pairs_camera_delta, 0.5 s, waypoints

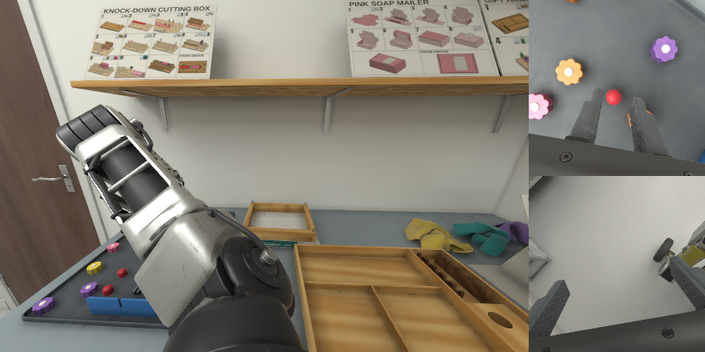R 279 289 -261, -26 96 -10, -84 -17 52, 110. L -327 171 683, -11 77 63, 95 -10 29, 30. Base. Head 80 18. Camera 446, 0 -95 -31

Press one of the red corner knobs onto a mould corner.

R: position x=+0 y=+0 z=+0 | L: position x=+0 y=+22 z=+8 rotation rx=-0.1 ry=-0.1 rz=+0.0 | head pan=-0.1 tilt=+0.0
